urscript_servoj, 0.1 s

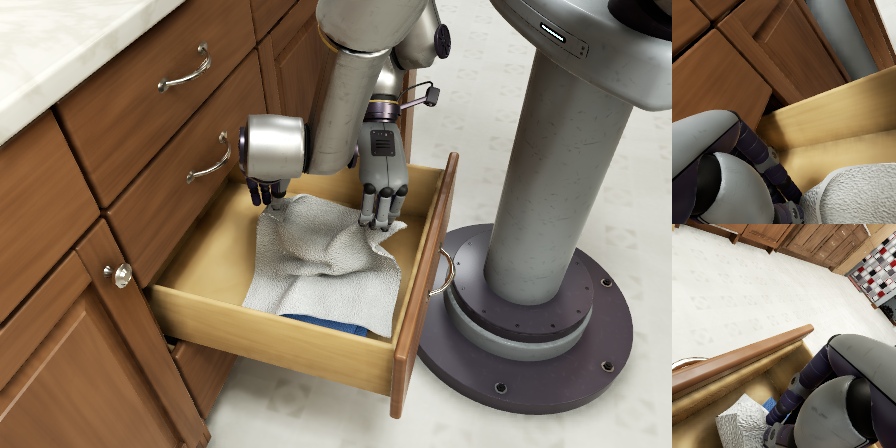R joints -28 86 111 -17 -37 -42, 380 116 528, 13 2 -99, 14 99 3, 0, tips 18 42 137, 23 58 139, 5 55 138, -12 53 134. L joints 6 84 88 -105 -25 12, 533 14 522, 6 -12 -99, -5 99 -12, 0, tips 18 -41 136, 23 -57 138, 5 -56 140, -12 -53 134. Camera 559 676 1097, -14 -70 -70, -97 23 -4
servoj([-0.4965, 1.5000, 1.9396, -0.3054, -0.6428, -0.7375]) # right
rq_move(255) # right
set_thumb([0.018, 0.042, 0.137]) # right
set_index([0.023, 0.058, 0.139]) # right
set_middle([0.005, 0.055, 0.138]) # right
set_ring([-0.012, 0.053, 0.134]) # right
servoj([0.1023, 1.4606, 1.5280, -1.8258, -0.4334, 0.2065]) # left
rq_move(255) # left
set_thumb([0.018, -0.041, 0.136]) # left
set_index([0.023, -0.057, 0.138]) # left
set_middle([0.005, -0.056, 0.140]) # left
set_ring([-0.012, -0.053, 0.134]) # left

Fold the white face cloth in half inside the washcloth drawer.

servoj([-0.4220, 1.5544, 1.9350, -0.3368, -0.6388, -0.8015]) # right
set_thumb([0.021, 0.077, 0.121]) # right
set_index([0.021, 0.037, 0.129]) # right
set_middle([0.005, 0.046, 0.133]) # right
servoj([0.0400, 1.5381, 1.5184, -1.5584, -0.4046, 0.0165]) # left
set_thumb([0.021, -0.072, 0.122]) # left
set_index([0.021, -0.039, 0.129]) # left
set_middle([0.005, -0.043, 0.132]) # left
